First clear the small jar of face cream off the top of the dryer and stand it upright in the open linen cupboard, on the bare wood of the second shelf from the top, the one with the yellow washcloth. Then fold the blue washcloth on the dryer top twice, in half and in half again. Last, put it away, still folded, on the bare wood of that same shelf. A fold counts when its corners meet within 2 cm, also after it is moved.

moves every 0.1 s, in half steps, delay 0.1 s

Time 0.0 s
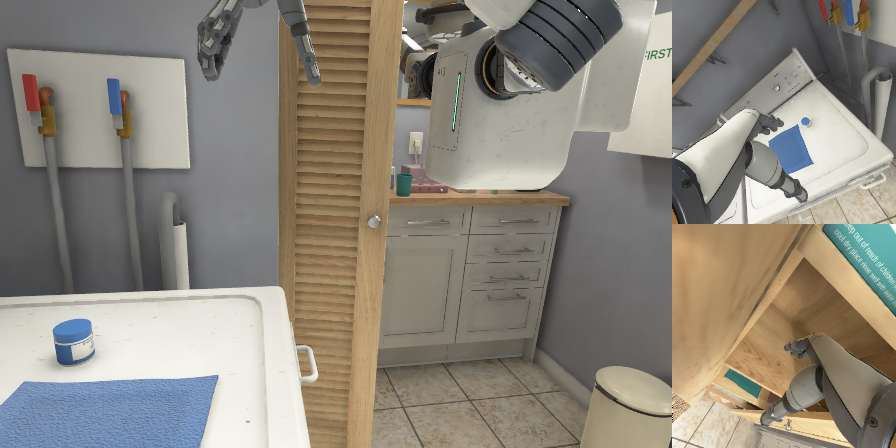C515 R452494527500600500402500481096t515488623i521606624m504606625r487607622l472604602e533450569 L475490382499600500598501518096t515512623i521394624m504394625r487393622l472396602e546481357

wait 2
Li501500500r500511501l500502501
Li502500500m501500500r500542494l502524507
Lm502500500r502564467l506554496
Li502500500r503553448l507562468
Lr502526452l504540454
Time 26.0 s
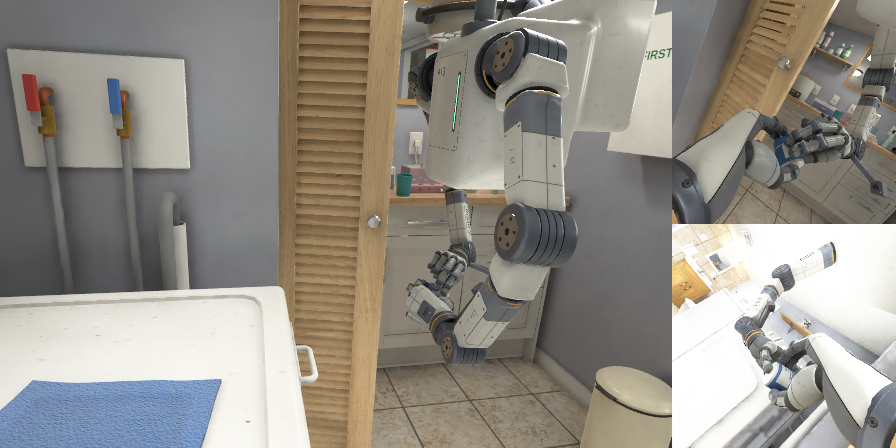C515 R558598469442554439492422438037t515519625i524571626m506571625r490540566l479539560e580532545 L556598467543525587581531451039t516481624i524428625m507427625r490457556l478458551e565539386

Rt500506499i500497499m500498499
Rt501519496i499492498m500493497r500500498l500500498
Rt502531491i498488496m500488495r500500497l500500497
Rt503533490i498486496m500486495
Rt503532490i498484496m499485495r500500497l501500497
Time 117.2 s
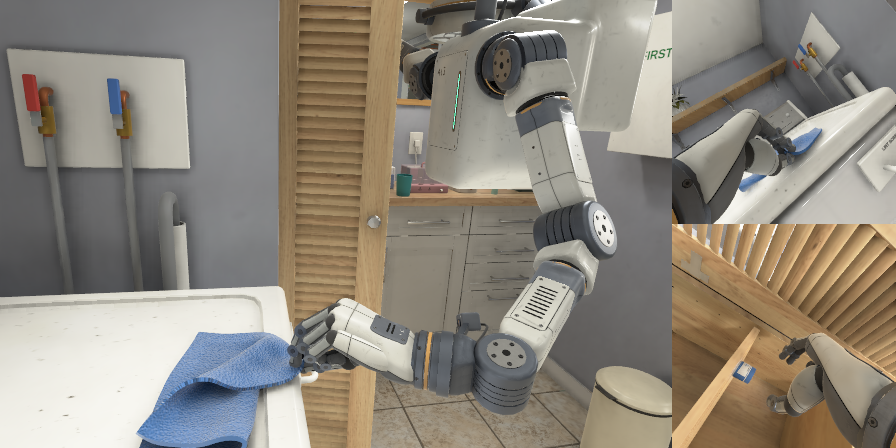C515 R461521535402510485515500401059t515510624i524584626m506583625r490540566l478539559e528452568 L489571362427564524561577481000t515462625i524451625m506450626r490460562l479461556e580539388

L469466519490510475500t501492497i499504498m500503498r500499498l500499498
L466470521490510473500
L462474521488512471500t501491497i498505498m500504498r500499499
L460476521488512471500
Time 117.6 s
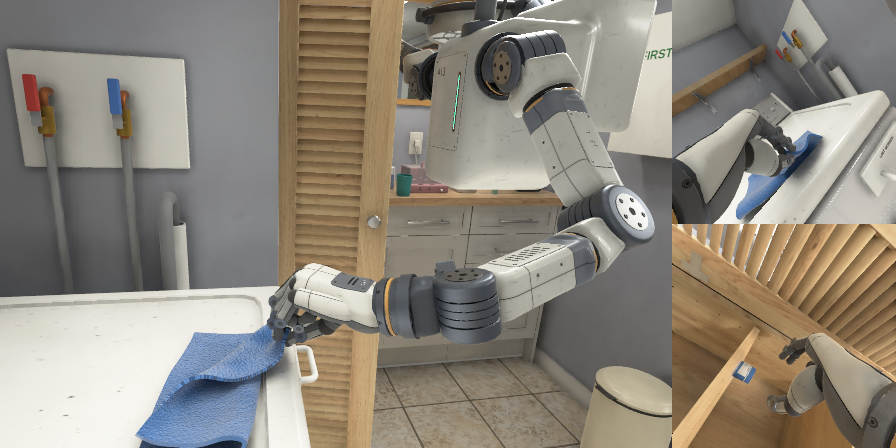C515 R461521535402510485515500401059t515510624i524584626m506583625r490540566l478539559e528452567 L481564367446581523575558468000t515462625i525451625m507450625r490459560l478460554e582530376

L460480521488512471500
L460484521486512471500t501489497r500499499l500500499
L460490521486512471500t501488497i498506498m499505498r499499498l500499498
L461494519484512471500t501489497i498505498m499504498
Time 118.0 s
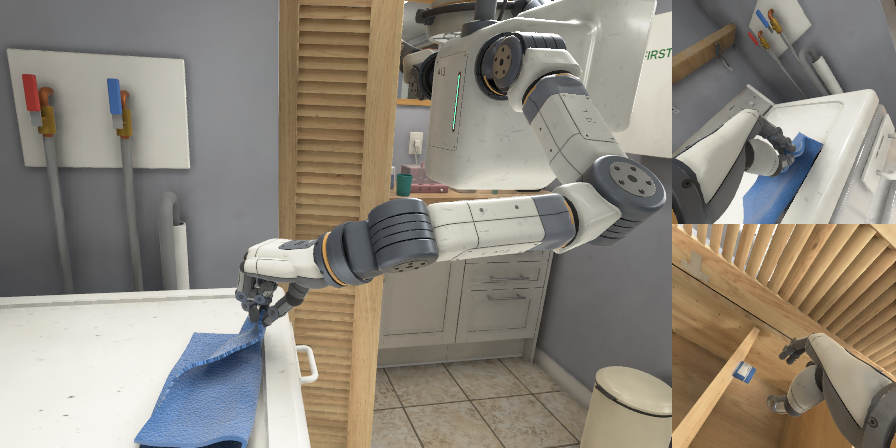C515 R461521535402510485515500401059t515510624i524584626m506583625r490540566l478539559e528452567 L473561372468593517582537456000t515462625i524451625m507450626r490458559l478459553e571521366

L461500517484512471500t501488497i498506498m499505498r500499498
L461504517484512471500t501487496i498506498m499505497
L461504519484514471500t501488496l500500499
L461508519482512473500t501487496m500505497r500500499
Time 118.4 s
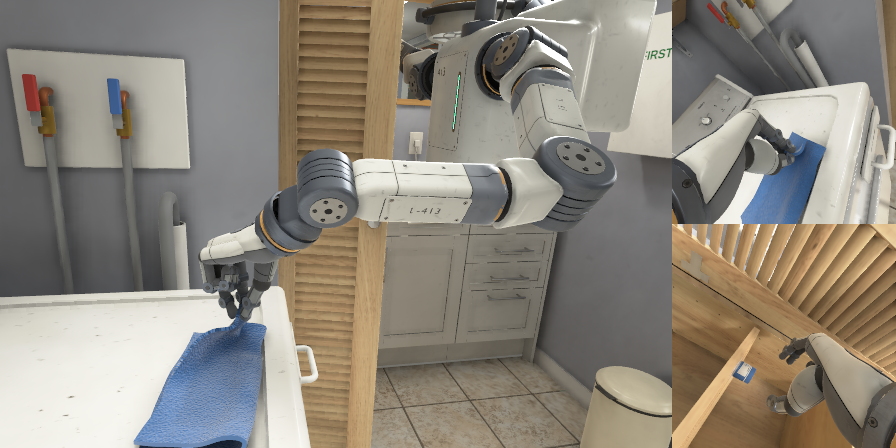C515 R461521535402510485515500401059t515510624i524584626m506583625r490540566l478539559e528452567 L466562375488599508583515446000t515462625i524452625m506450626r490457557l478459552e559518365

L461512517480512476500t501486495i498507497m500506497
L463518517480512476500t502485495
L465520517482512475500
L467522517482510479500
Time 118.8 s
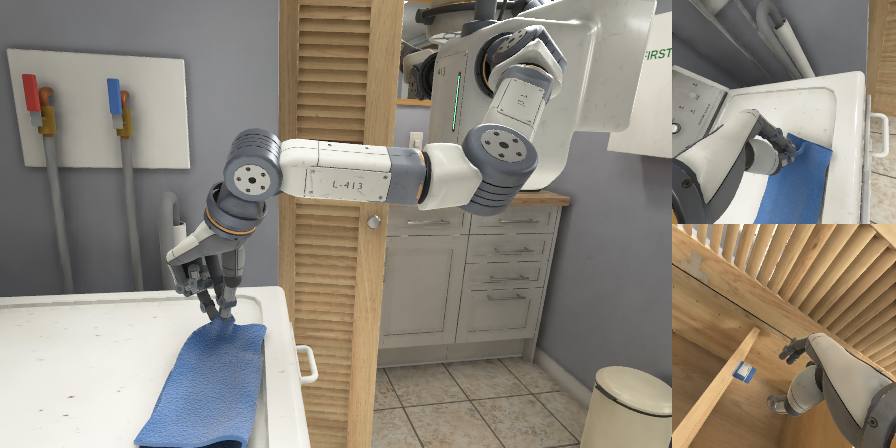C515 R461521535402510485515500401059t515510624i524584626m506583625r490540566l478539559e528452567 L459565378508600494578490438000t515462625i524452625m506450625r490457556l478459551e540515370

L473522512485508483500
L483520507489508487500t501487496i498506498m500505497
L488514505491506493500t501491497i498504498m500504498
L494508504494502496500t501492498i498504499m500503499r500500501l501500501
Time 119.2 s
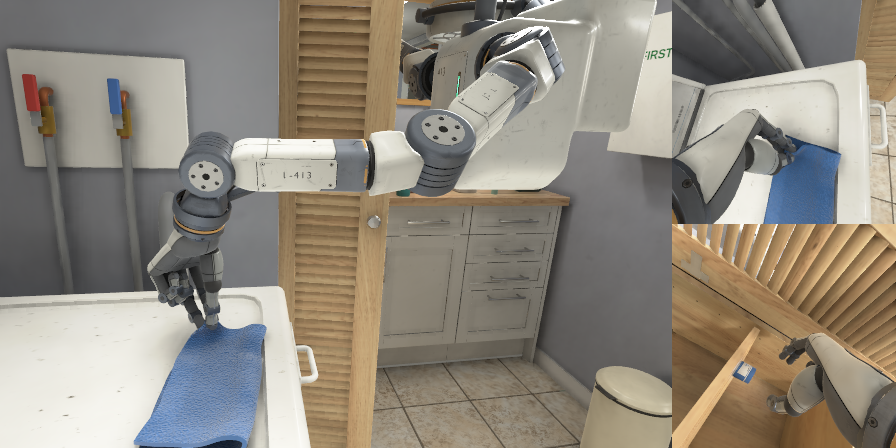C515 R461521535402510485515500401059t515510624i524584626m506583625r490540566l478539559e528452567 L454570380520597483572474435000t515462625i524452625m507450625r490457556l478459551e526512378

L498504502498500498500r500501502
Ll501501502
Lm499503498
Lr500500501
Ll500500501
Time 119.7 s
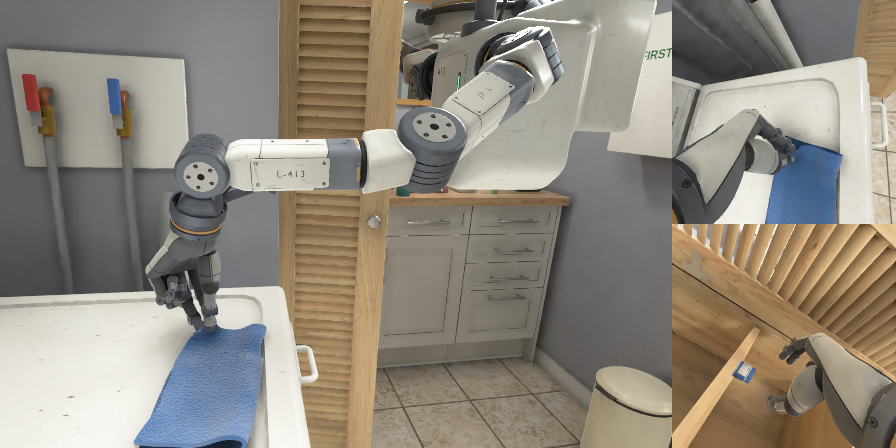C515 R461521535402510485515500401059t515510624i524584626m506583625r490540566l478539559e528452567 L454570380521596482571472435000t515461625i524451625m506450626r490458559l479460553e524511380

L498502502
L494506504498500498500
L491508507496500496500
L489508509496500496500
L489508511496500496500
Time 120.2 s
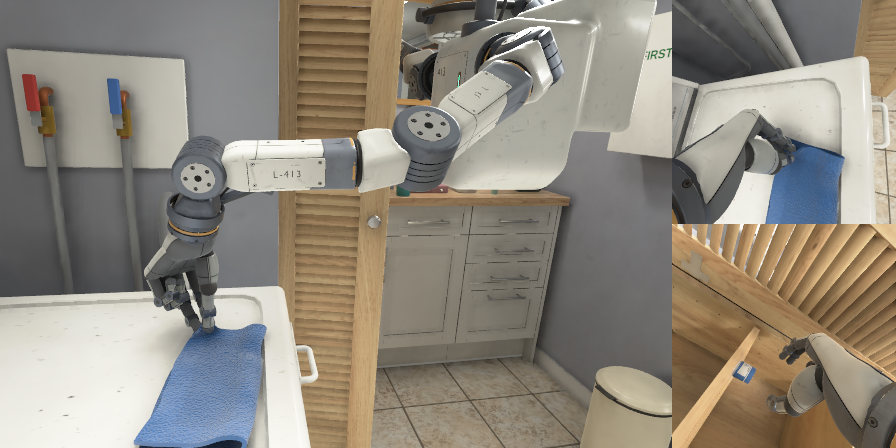C515 R461521535402510485515500401059t515510624i524584626m506583625r490540566l478539559e528452567 L453571381522595480571470436000t515461625i524451625m506450626r490458559l478460554e521511383

L489508509496500496500
L491506507496500496500
L494504504
hold
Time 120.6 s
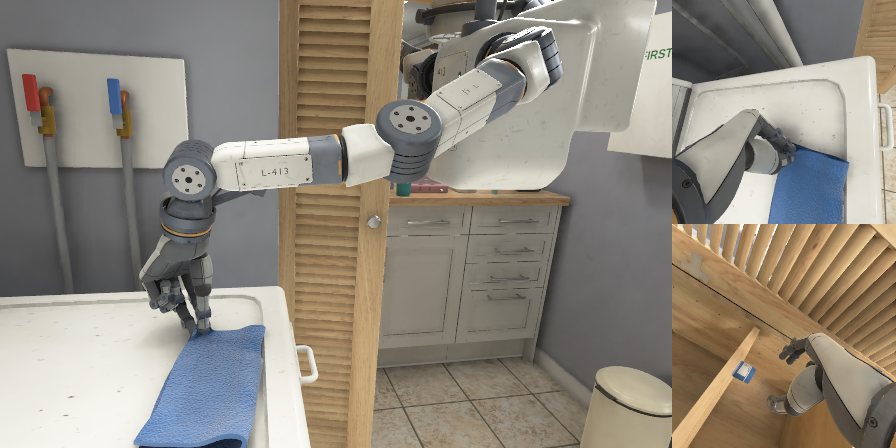C515 R461521535402510485515500401059t515510624i524584626m506583625r490540566l478539559e528452567 L451573383525594477570466437000t515461625i524451625m506450626r490458559l478460554e518509387

hold
hold
Lt500499499i501497501m500496500r500501501l500500501
L498500500t500516501i502479503m501479502r500501504l501501503
Lt500529500i501466501m500471501l500501504
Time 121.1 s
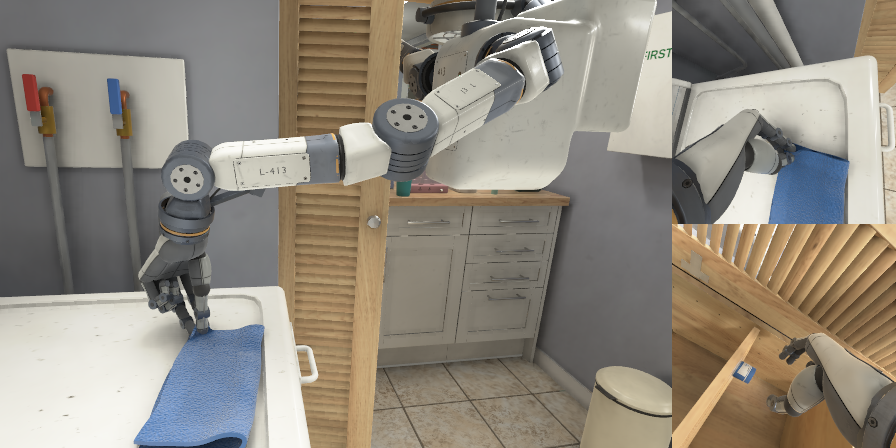C515 R461521535402510485515500401059t515510624i524584626m506583625r490540566l478539559e528452567 L450573383525594477570466437000t515462625i525449626m506448626r490459560l478460554e517509387

Lt500530499i499468499m500470499r500500504l500500503
Li498483497m500480498l500500502
Li499489497m500487498r500500502l500500502
Li499494499m500490500
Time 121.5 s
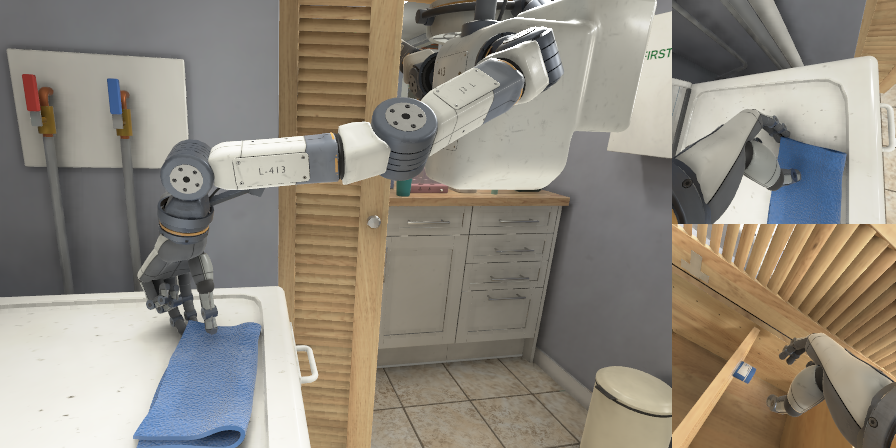C515 R461521535402510485515500401059t515510624i524584626m506583625r490540566l478539559e528452567 L450573383525594477570466437058t515490625i524418626m506419625r490459564l478460558e517509387

Li500496499r500501502
Li500499500m500494500
Lm500494500
L500504502
L498502504m499496501
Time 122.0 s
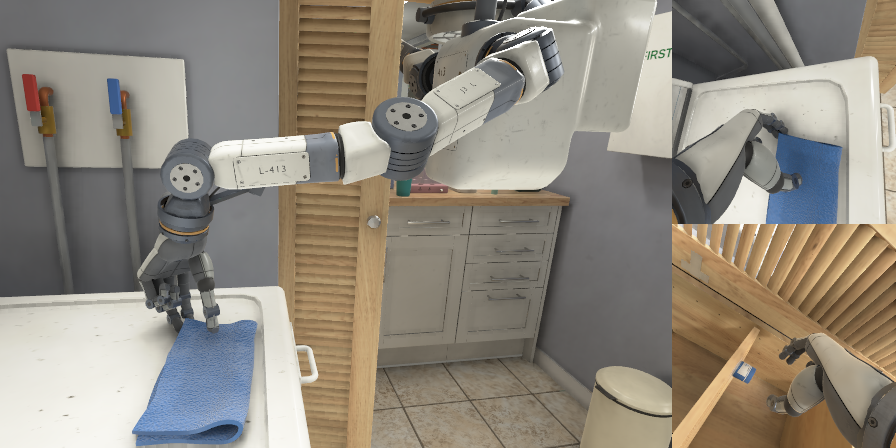C515 R461521535402510485515500401059t515510624i524584626m506583625r490540566l478539559e528452567 L450573383525594477570466437067t515494624i524412625m506411624r490460566l478461559e517509387

L496502506
L494500504
L494492504502498502500m500497501
L494484504504494504500m500498501
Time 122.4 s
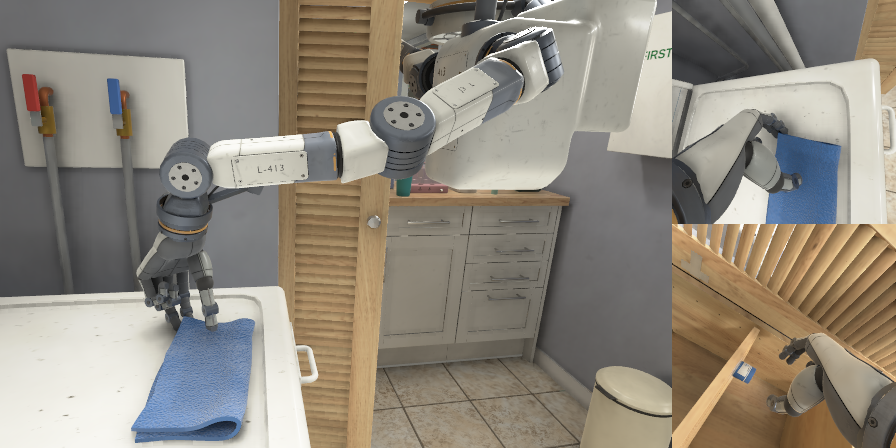C515 R461521535402510485515500401059t515510624i524584626m506583625r490540566l478539559e528452567 L449572384525594477570467437067t515494624i524413625m506411625r490460566l478461559e516508388

L496474502507488507500m501500501
L498466500509482511500m501503500
L504466496509476513500m500504500
L507470493509470511500
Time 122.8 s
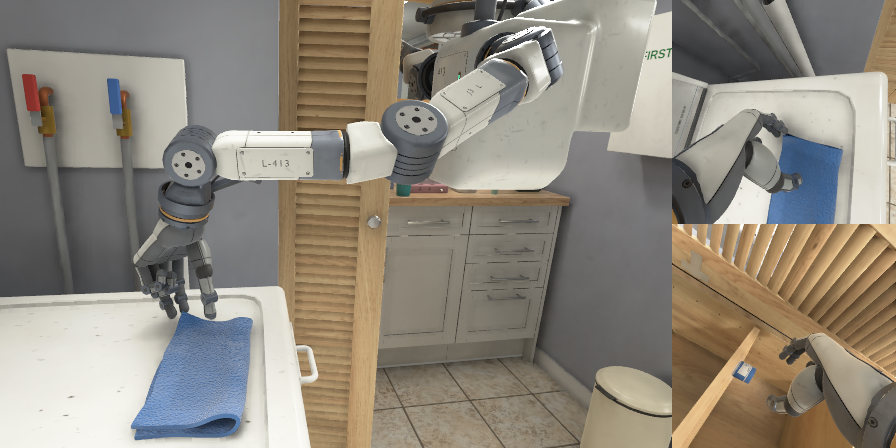C515 R461521535402510485515500401059t515510624i524584626m506583625r490540566l478539559e528452567 L448567385521596484577474442068t515494624i524413625m506409626r490460566l478461559e521510383

L509478489507466509500
L507486485503464510500e538508471
L507496483501464508500e532506475
L509502483498464504500
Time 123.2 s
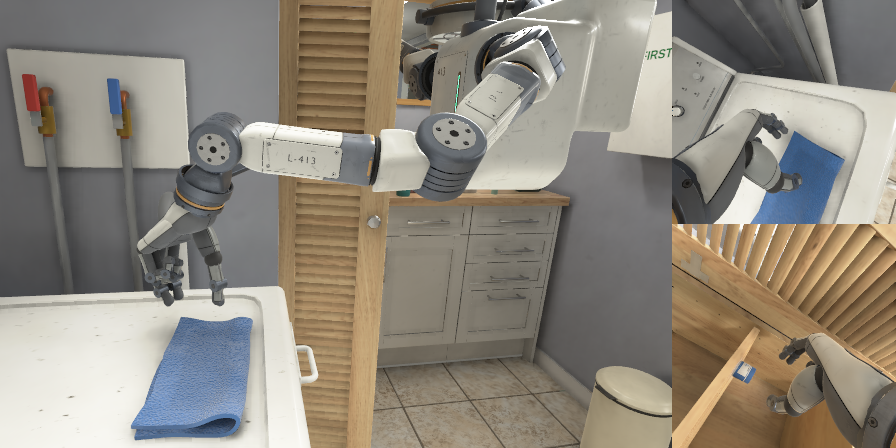C515 R461521535402510485515500401059t515510624i524584626m506583625r490540566l478539559e528452568 L450562382515599493592484464066t515494624i524413625m506412626r490460566l478461559e532513375

L509506483498462502500
L507506483498462504500
L509506483498462504500
L509506483498464504500
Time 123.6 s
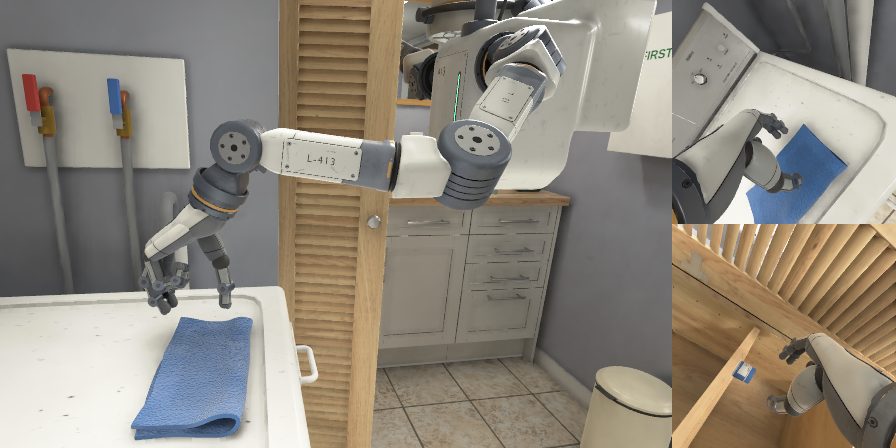C515 R461521535402510485515500401059t515510624i524584626m506583625r490540566l478539559e528452568 L451563379514599496598486488066t515494624i524413625m506412626r490460566l478461559e535515373

L507506483498464504500
L507504481498462504500
L509504483498462504500
L509506483498462504500
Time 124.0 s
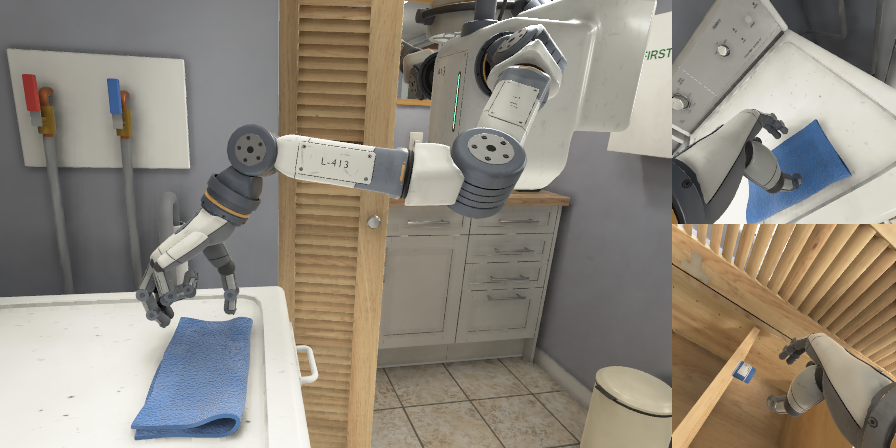C515 R461521535402510485515500401059t515510624i524584626m506583625r490540566l478539559e528452568 L453564375511599498598489516066t515494624i524413625m506412626r490460566l478461559e539517372

L509506483498464504500
L507506483498462504500
L507506483498462502500
L507504483496464504500
